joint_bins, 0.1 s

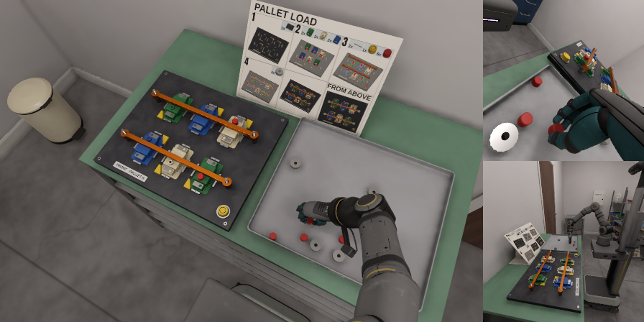R joints 54 33 47 111 16 53 -110, 419 19 50, 0 0 -100, 0 100 0, 12, tips 13 27 105, 20 50 105, 5 52 105. Torso joints 541. Base. Camera 162 25 869, 36 26 -90, 47 -88 -7

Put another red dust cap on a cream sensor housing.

128 122 132 129 131 130 131 0 128 128 128 128 128 128 128 128 128 128 128 128 128
